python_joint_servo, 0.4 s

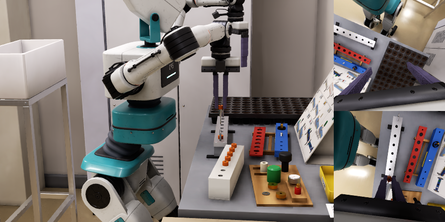R joints 121 25 -93 110 -61 91 -17, 345 -61 175, 0 -1 -100, 98 19 0, 16. L joints 6 133 18 113 -41 92 -110, 316 333 261, 0 0 -100, -66 75 0, 128. Torso joints 274. Base. Camera 739 -1769 615, -32 91 -25, 95 32 -3
right.servo_j([2.105, 0.440, -1.625, 1.928, -1.059, 1.581, -0.290])
right.gripper.move(0.016)
left.servo_j([0.105, 2.330, 0.307, 1.970, -0.718, 1.597, -1.928])
left.gripper.move(0.128)
torso.move(0.274)
base.move(0.000, 0.000, 0.000)

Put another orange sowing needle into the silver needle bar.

right.servo_j([2.058, 0.413, -1.660, 1.961, -1.116, 1.507, -0.250])
right.gripper.move(0.000)
left.servo_j([0.107, 2.328, 0.307, 1.968, -0.717, 1.599, -1.930])
